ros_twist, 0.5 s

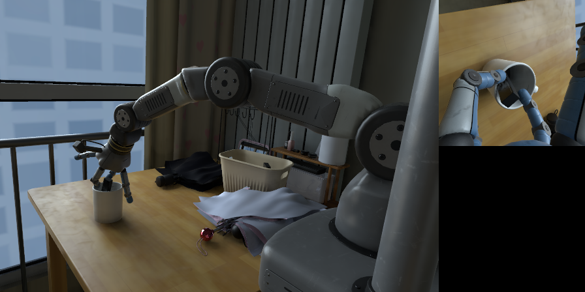R 641 198 123, 53 12 -84, 47 -87 18, 26, tips 0 -20 123, 93 0 112, 0 19 123, -90 0 114. Camera -141 492 427, 73 -65 -23, -65 -76 7

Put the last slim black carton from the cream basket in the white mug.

twist: {linear: {x: -0.029, y: -0.011, z: 0.152}, angular: {x: 0.00, y: 0.00, z: 0.00}}
gripper: {position: 0.025}
thumb: {thumb_x: 0.000, thumb_y: 0.000, thumb_z: 0.000}
index: {index_x: 0.000, index_y: 0.000, index_z: 0.000}
middle: {middle_x: 0.000, middle_y: 0.000, middle_z: 0.000}
ring: {ring_x: -0.002, ring_y: 0.000, ring_z: -0.002}
